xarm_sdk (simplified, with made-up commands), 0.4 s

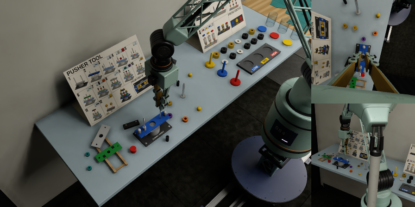R 601 -419 166, 0 0 -100, 0 100 0, 14. Base. Camera 1187 209 1197, -42 -48 -77, -75 66 0
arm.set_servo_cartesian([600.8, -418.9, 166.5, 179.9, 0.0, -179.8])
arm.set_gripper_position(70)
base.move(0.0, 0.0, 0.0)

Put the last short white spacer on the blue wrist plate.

arm.set_servo_cartesian([601.3, -418.2, 117.7, 180.0, 0.0, -179.8])
arm.set_gripper_position(0)
base.move(0.1, 0.0, 0.0)
